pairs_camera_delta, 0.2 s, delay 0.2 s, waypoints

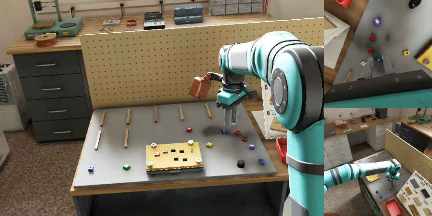R 232 46 1134, 5 87 48, -67 39 -63, 26. Base. Camera 1412, -6 -87 -49

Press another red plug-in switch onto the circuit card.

position x=+26 y=+7 z=+15 rotation rx=+0.7 ry=+8.6 rz=+4.6 | base forward=+0 left=+0 turn_left=+0.0
